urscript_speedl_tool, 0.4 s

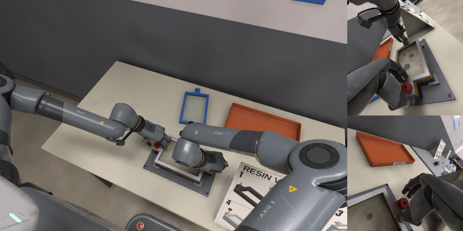R 121 756 261, 0 100 0, 100 0 9, 46, tips 17 16 123, 26 78 124, 6 78 125, -13 40 64. L -96 757 355, 0 100 1, -100 0 9, 45, tips 17 -16 123, 26 -78 125, 6 -78 124, -13 -40 65. Base. Camera 1699, -3 83 55, 100 3 0

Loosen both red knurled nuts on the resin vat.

speedl(in_tool([-0.001, 0.002, -0.002, 0.01, 0.00, 1.20]), a=5) # right
rq_move(133) # right
set_thumb([0.000, 0.000, 0.000]) # right
set_index([0.000, 0.000, 0.000]) # right
set_middle([0.000, 0.000, 0.000]) # right
set_ring([0.000, 0.000, 0.003]) # right
speedl(in_tool([-0.004, 0.002, 0.001, 0.00, -0.01, 1.20]), a=5) # left
rq_move(132) # left
set_thumb([0.000, 0.000, 0.000]) # left
set_index([0.000, 0.000, 0.000]) # left
set_middle([0.000, 0.000, 0.000]) # left
set_ring([0.000, 0.000, 0.002]) # left
set_base([0.000, 0.000, 0.000])
